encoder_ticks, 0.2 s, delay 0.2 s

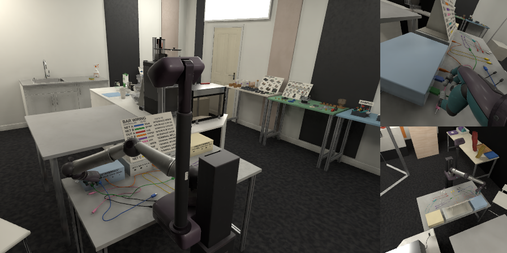R joints -25 78 43 46 97 -96 -20, 640 289 65, 37 -7 -93, -3 -100 7, 6, tips 16 33 107, 18 62 109, 7 45 63, -10 43 56, -22 42 51. Torso joints 705. Base. Camera -661 619 901, 73 -59 -34, -62 -79 4
1767,2936,2542,2567,3153,951,1820,6,16,33,107,18,62,109,7,45,63,-10,43,56,-22,42,51,705,0,0,2048

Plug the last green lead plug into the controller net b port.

1897,2818,2573,2815,3232,912,2014,11,17,29,107,17,66,108,7,44,70,-10,41,63,-21,40,57,705,0,0,2048
